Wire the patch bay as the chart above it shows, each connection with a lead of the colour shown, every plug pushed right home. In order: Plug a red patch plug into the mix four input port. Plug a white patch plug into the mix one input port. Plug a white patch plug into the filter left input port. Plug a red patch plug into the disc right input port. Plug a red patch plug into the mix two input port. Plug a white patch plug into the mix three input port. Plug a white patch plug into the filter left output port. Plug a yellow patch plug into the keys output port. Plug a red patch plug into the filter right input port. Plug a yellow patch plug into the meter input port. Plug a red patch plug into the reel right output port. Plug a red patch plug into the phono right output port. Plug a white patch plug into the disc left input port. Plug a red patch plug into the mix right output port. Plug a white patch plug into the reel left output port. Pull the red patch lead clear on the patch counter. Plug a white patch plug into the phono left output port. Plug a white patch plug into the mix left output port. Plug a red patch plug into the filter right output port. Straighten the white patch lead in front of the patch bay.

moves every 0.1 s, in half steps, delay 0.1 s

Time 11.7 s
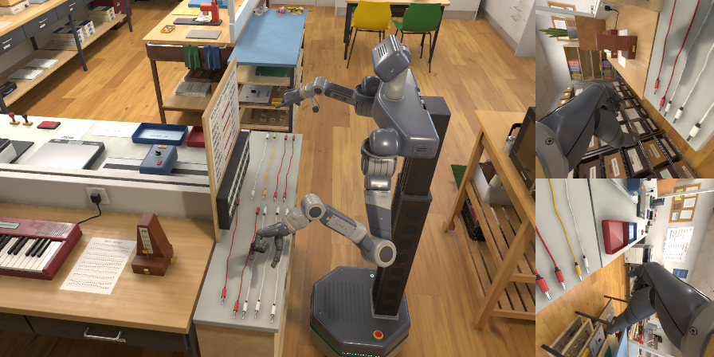C537 R527753740484571569403501477072t515488623i515606624m506543575r490540566l479539560e633735701 L494754482471571436591500459038t515491625i515418625m506457575r490460566l478461560e592763494

L513502607500494500500t500490500i500512500e471516528
L512502609500494500500t500491500i500505500e465510523
L511504607500492500500t500491500i500505500e456506520
L513504605500492500500t500499499i500504499e448502519
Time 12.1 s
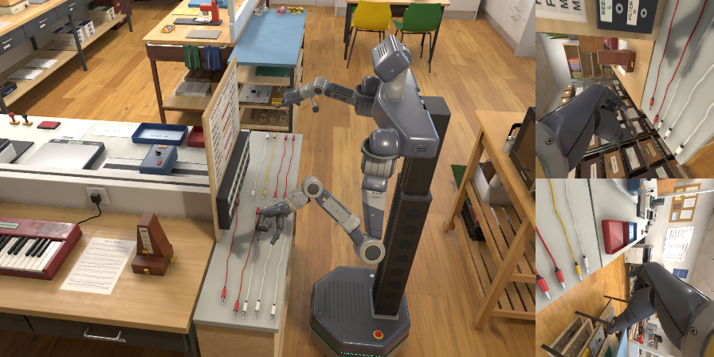C537 R527753740484571569403501477072t515488623i515606624m506543575r490540566l479539560e633735701 L496755507474571434593500463020t515478625i516430626m506457575r490460566l478461560e586767501

L513506607500494500500t500494498i500511498m500500498r500499498l501500498e438500520
L511508607500494500500t500499500i500501500m500500499r500499500l501500500e431496525
L511510605500494500500t500492499i500505499m500500499r500500499l500500499e425492532
L513510603500494500500t500500501i500497501m500500501r500500501l500500501e422488538
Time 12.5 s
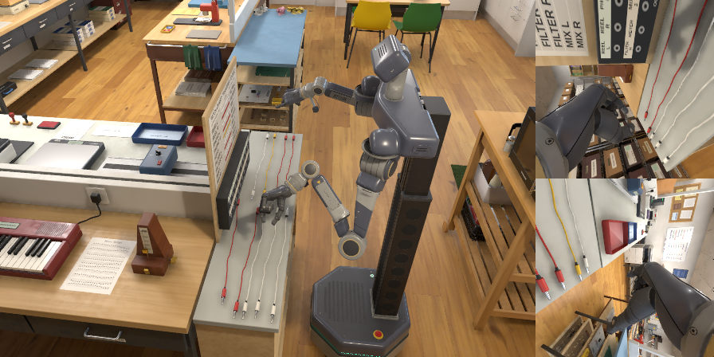C537 R527754740484571569403501477072t515488623i515606624m506543575r490540566l479539560e633735701 L499756530477570433595501468012t515474624i516436625m506457573r490460566l479460559e573767506

L513512603500494500500t500498500i500502500e423486548
L511516605502494500500t499502501i499497501e431488563
L511518603502494500500t500501500e454498580
L510518599500496500500e488512600
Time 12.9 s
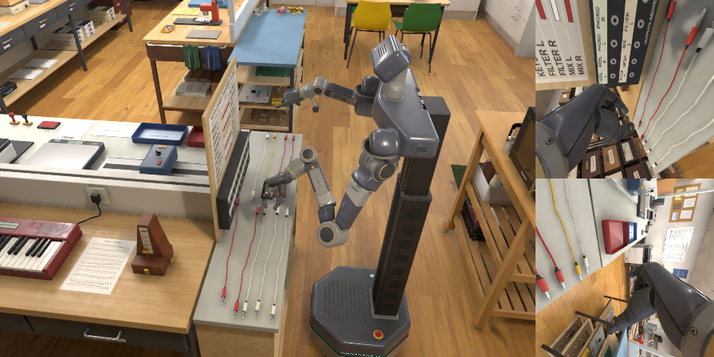C537 R527754740484571569403501477072t515488623i515606624m506543575r490540566l479539560e633735701 L501759554480571432596501473011t515472624i515435625m506457574r490460566l479460560e557764517

L512520597500496500500i500499500e511518605
L514524597500496500500e519514600
L514530599500496500500e513504589
L515538603502496502500e506494580
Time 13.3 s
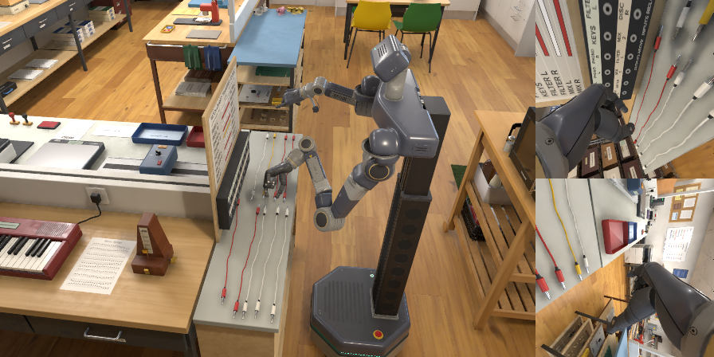C537 R527754740484571569403501477072t515488623i515606624m506543575r490540566l479539560e633735701 L504764575484570431597500478012t515473624i515434625m506457574r490460566l479460560e556767539

L513542601502496504500e503488574
L512544597503496506500e503484568
L512548593503496508500
L511552591503496508500
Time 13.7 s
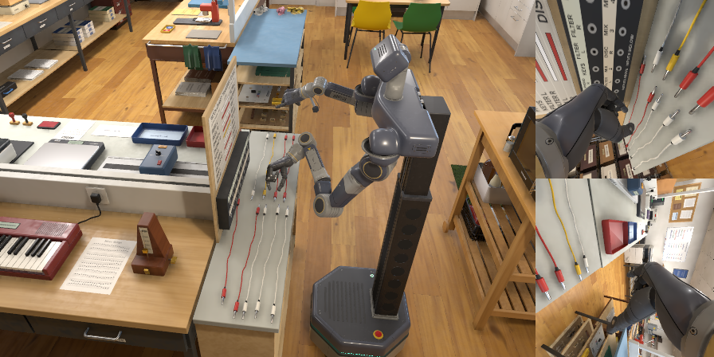C537 R527754740484571569403501477072t515488623i515606624m506543575r490540566l479539560e633735701 L506774598485570431598503482012t515473624i515434625m506457574r490460566l479460560e557765556

L508554584503496508500
L506550566503496510500
L506542548503498510500
L506528530503500506500
